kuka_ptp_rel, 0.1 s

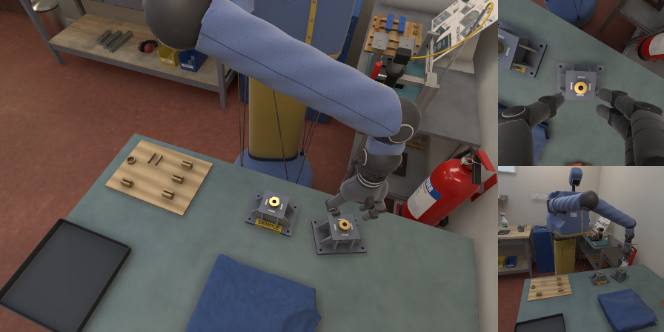R joints 102 4 -114 93 -63 11 85, 717 165 181, -2 5 -100, -9 100 5, 56, tips 0 -40 177, 15 38 178, -15 38 178. Torso joints 835. Camera 1109 -110 941, -58 -2 -81, -4 100 0

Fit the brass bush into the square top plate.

PTP_REL {A1 0.39, A2 0.10, A3 0.39, A4 0.11, A5 -0.39, A6 0.38, A7 0.03}
GRIP(56.0)
